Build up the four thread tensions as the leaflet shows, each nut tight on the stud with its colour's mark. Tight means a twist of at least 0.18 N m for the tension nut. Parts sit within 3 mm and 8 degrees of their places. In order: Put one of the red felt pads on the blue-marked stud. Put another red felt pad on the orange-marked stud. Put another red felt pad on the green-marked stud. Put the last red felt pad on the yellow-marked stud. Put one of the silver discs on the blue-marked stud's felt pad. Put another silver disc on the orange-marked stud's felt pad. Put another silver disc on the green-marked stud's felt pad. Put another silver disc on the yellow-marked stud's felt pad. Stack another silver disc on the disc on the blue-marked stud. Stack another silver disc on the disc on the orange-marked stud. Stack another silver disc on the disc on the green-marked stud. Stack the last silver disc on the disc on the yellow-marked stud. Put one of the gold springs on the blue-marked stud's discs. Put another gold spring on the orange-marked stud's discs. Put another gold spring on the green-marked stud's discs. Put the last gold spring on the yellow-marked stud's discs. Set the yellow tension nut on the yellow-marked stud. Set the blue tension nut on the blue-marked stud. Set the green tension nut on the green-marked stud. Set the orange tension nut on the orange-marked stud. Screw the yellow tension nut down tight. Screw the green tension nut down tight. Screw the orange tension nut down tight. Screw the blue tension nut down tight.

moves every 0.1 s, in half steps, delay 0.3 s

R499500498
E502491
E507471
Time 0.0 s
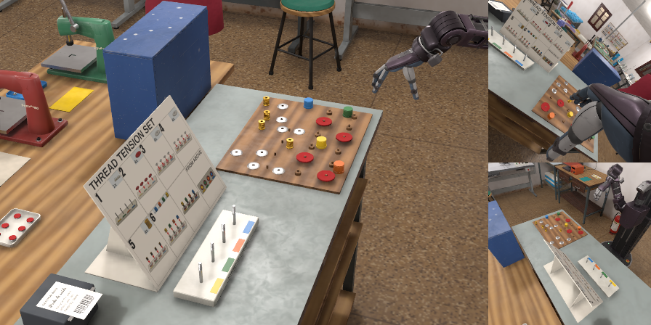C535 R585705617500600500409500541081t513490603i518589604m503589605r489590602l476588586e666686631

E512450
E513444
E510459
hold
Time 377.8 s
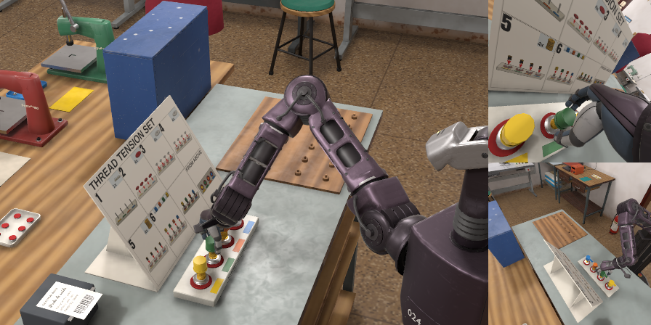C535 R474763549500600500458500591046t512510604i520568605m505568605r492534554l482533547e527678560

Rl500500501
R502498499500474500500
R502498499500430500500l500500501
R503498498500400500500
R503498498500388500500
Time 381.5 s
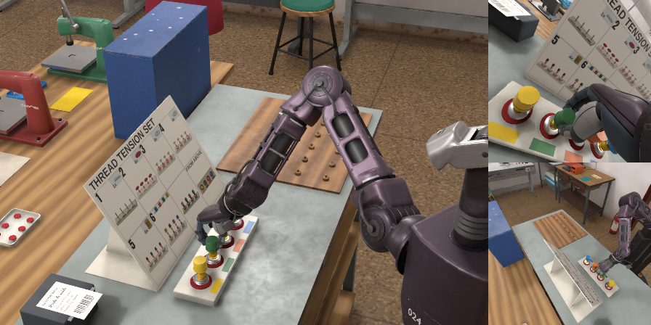C535 R473763549500600500427500568022t511521604i520556605m505555604r492535547l482535543e533675561

R500498496500516500500t500498500i500502500m500502500r500499500
Rt501496500i500504500m500504500
Rt502490500i500510500m500510500r500500502l500500501
Rt502490500i500511500m500513500r500499503l501498502
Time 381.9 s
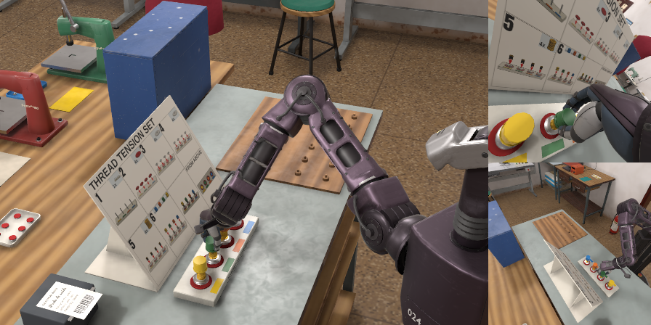C535 R473763549500600500457500590024t510520604i520557606m505556605r492535547l482535543e527678559

R501500497t501494500i500507500m500508500l500498504
Rm500502500r500499505l500499503
R501500497500478500500
R500498500500440500500r500500503l500500501
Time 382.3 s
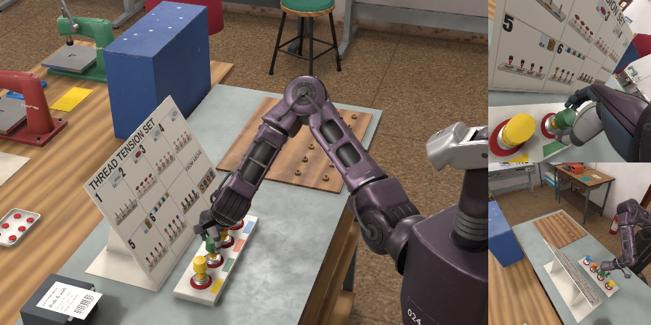C535 R473763549500600500457500590044t512511604i520567606m505568605r492534549l482533545e526678559

R502498499500410500500r500500502l500500501
R503498498500400500500l500500501e554470506
R502498499500400500500t501501500l500500501
R502498499500398500500l500500501
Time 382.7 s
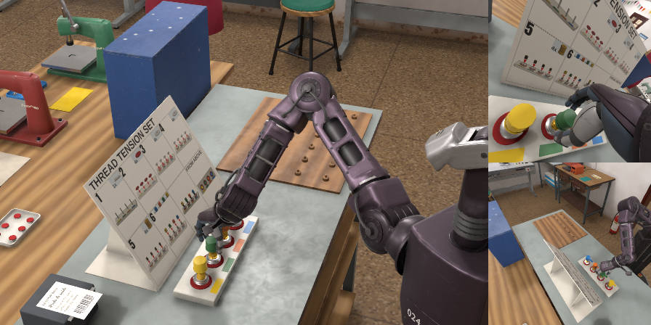C535 R473763549500600500427500568046t512510604i520568606m505568605r492533554l482533547e533674561

R502500499500398500500l501500502
R499500498498398501500
R499498498498400501500
R499498498500400500500e470512498
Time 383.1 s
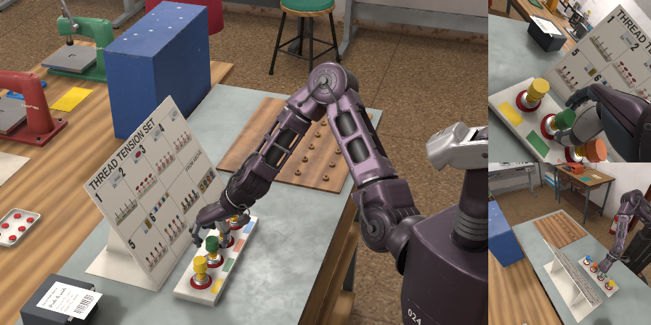C535 R473763549500600500400500510045t513510604i520568606m505568605r492533555l482533548e539671561

R502500499500400500500
R502502499499402498500
R501500497499402498500
R500500496500400500500
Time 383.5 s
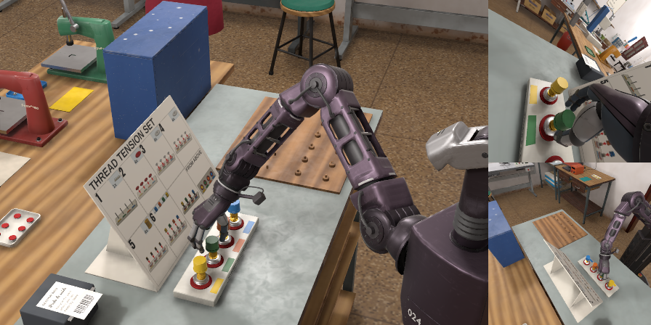C535 R473763549500600501420500439045t513511604i520568606m505568605r492533555l482533550e536670559

R502500496500400500500
R502498496499402498500
R501498497501422497500
R502500499502462499500
